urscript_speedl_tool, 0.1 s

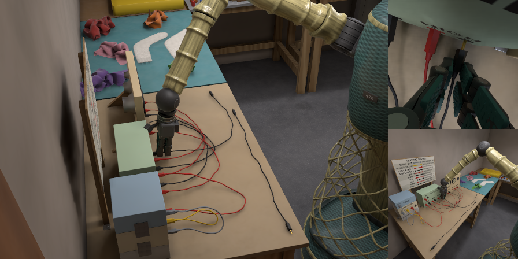R -156 1149 1436, -13 99 -2, -22 -1 98, 13. Base. Camera 1193, -2 59 81, 100 3 0

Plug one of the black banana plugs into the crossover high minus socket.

speedl(in_tool([0.000, 0.000, 0.000, 0.00, 0.00, 0.00]), a=5)
rq_move(255)
set_base([0.000, 0.000, 0.00])
